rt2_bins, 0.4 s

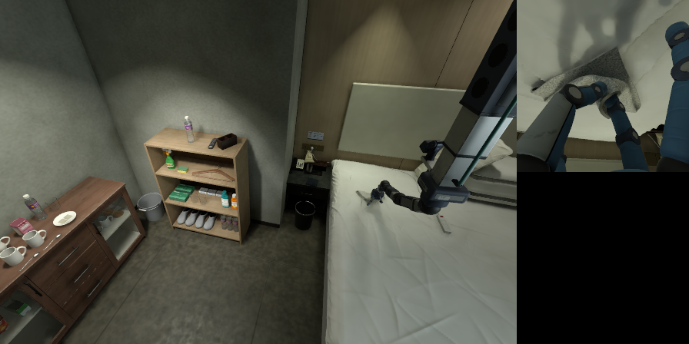R 615 26 64, 34 2 -94, 58 78 23, 0, tips 0 -4 147, 90 0 145, -1 9 151, -89 0 145. Base. Camera -1102 807 1529, 79 13 -60, 16 -99 0

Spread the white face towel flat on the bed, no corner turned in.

0 128 128 128 128 128 128 255 128 128 128 128 128 128 128 128 128 128 128 128 28 138 128
